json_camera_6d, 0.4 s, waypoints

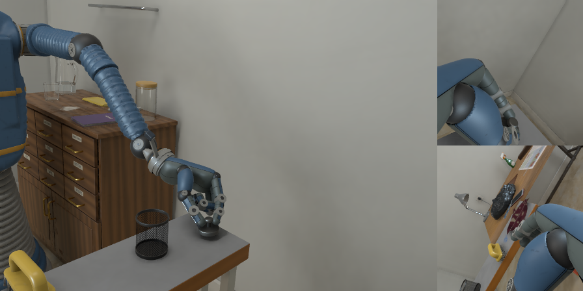R -767 73 892, 97 10 24, 15 52 -84, 154, tips 26 -17 196, 37 167 199, 7 168 200, -22 168 194. L -29 201 1055, 23 79 -57, -94 3 -34, 3, tips 25 -53 197, 29 -95 200, 11 -69 111, -18 -65 98. Camera 1325, 8 -95 -31
{"right": {"position": [-0.767, 0.073, 0.892], "rotation": [0.212, -0.848, -0.486, 0.154, 0.520, -0.840], "gripper": 0.154, "thumb": [0.026, -0.017, 0.196], "index": [0.037, 0.167, 0.199], "middle": [0.007, 0.168, 0.200], "ring": [-0.022, 0.168, 0.194]}, "left": {"position": [-0.029, 0.201, 1.055], "rotation": [0.248, -0.612, -0.751, -0.942, 0.030, -0.336], "gripper": 0.003, "thumb": [0.025, -0.053, 0.197], "index": [0.029, -0.095, 0.200], "middle": [0.011, -0.069, 0.111], "ring": [-0.018, -0.065, 0.098]}}

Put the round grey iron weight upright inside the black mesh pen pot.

{"right": {"position": [-0.768, 0.073, 0.892], "rotation": [0.212, -0.848, -0.485, 0.153, 0.519, -0.841], "gripper": 0.154, "thumb": [0.026, -0.017, 0.196], "index": [0.037, 0.167, 0.199], "middle": [0.007, 0.168, 0.200], "ring": [-0.022, 0.168, 0.194]}, "left": {"position": [-0.045, 0.135, 1.019], "rotation": [0.224, -0.612, -0.758, -0.955, 0.016, -0.296], "gripper": 0.000, "thumb": [0.028, -0.072, 0.191], "index": [0.032, -0.076, 0.193], "middle": [0.011, -0.069, 0.104], "ring": [-0.018, -0.067, 0.092]}}
